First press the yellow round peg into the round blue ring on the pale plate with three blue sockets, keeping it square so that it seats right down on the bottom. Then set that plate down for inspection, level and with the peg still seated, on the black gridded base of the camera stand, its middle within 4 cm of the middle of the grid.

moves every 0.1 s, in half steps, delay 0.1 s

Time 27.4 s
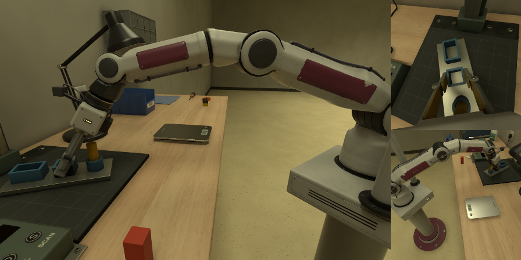C520 R415568369447584484471500596044

R502506500
hold
hold
R502496500
hold
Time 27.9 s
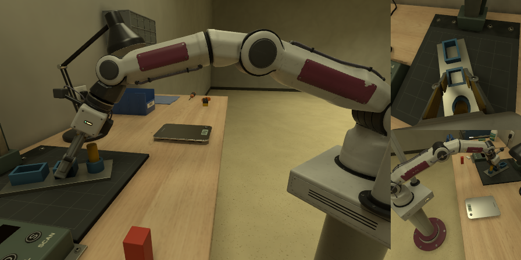C520 R415568369447584484472500596044

hold
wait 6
R500500500500500500527
hold
hold
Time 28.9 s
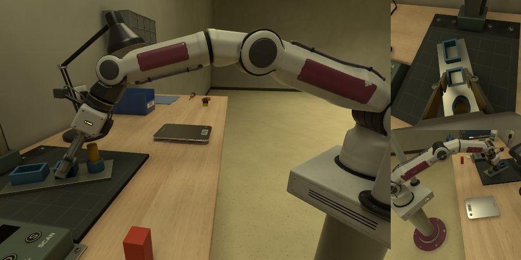C520 R415568369447584484471500596044

hold
hold
hold
R504494502
R510476503
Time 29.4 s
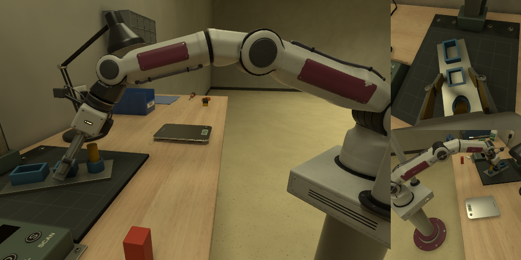C520 R415568369447584484471500596072

R519446508
R531414509
R539392512
R541386512500500498500
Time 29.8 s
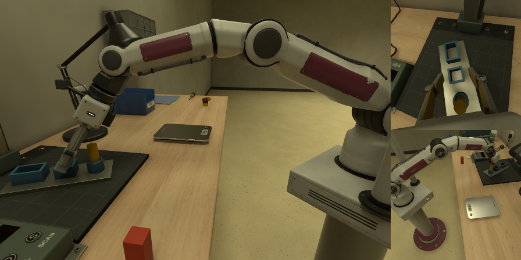C520 R418561370447583484472500596072

R535400512
R525424507
R516452504
R508474501
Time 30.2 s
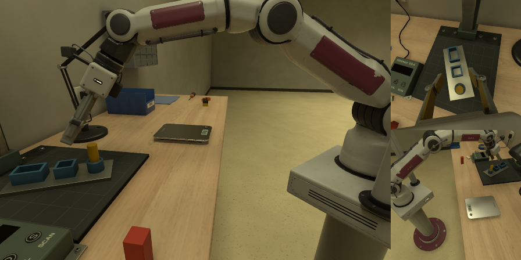C520 R424544372447584485472500596072

hold
hold
hold
hold
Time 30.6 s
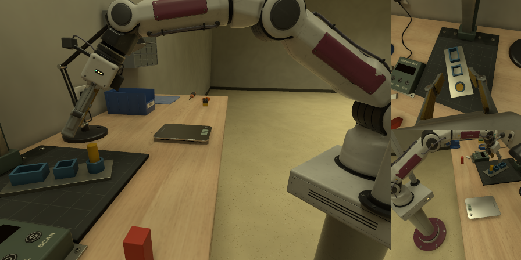C520 R425541372448584485472500596072

hold
hold
hold
hold
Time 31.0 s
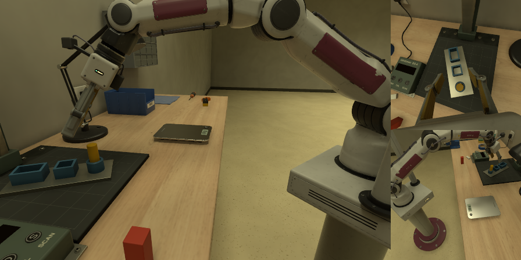C520 R425541372448584485472500596072

hold
hold
hold
hold
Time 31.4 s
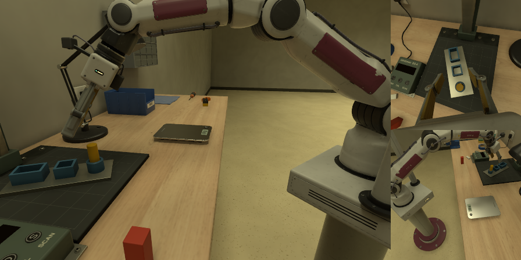C520 R425541372448584485472500596072

done
